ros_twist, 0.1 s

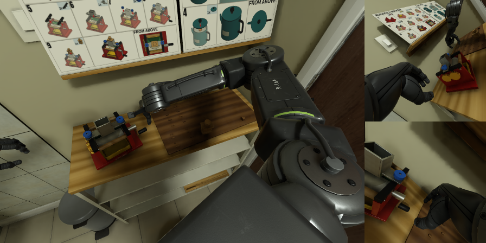R 535 -195 132, 4 7 -100, 98 -20 3, 27, tips 13 12 104, 13 66 106, 6 37 62, -8 34 55, -18 33 50. L 568 184 199, 23 -39 -89, -45 77 -46, 20, tips 12 -23 104, 18 -56 105, 3 -55 105, -10 -56 102, -23 -58 92. Base. Head -38 50. Camera 115 -47 608, 51 -40 -76, -62 -79 0

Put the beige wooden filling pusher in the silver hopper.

right_twist: {linear: {x: -0.135, y: -0.200, z: 0.018}, angular: {x: -0.05, y: 0.07, z: -0.69}}
right_gripper: {position: 0.027}
right_thumb: {thumb_x: 0.000, thumb_y: 0.000, thumb_z: 0.000}
right_index: {index_x: 0.000, index_y: 0.000, index_z: 0.000}
right_middle: {middle_x: 0.000, middle_y: 0.000, middle_z: 0.000}
right_ring: {ring_x: 0.000, ring_y: 0.000, ring_z: 0.000}
right_little: {little_x: 0.000, little_y: 0.000, little_z: 0.000}
left_twist: {linear: {x: 0.000, y: 0.000, z: 0.000}, angular: {x: 0.00, y: 0.00, z: 0.00}}
left_gripper: {position: 0.020}
left_thumb: {thumb_x: 0.000, thumb_y: 0.000, thumb_z: 0.000}
left_index: {index_x: 0.000, index_y: 0.000, index_z: 0.000}
left_middle: {middle_x: 0.000, middle_y: 0.000, middle_z: 0.000}
left_ring: {ring_x: 0.000, ring_y: 0.000, ring_z: 0.000}
left_little: {little_x: 0.000, little_y: 0.000, little_z: 0.000}
cmd_vel: {linear: {x: 0.000, y: 0.000}, angular: {z: 0.00}}
head: {pan: 0.00, tilt: 0.00}
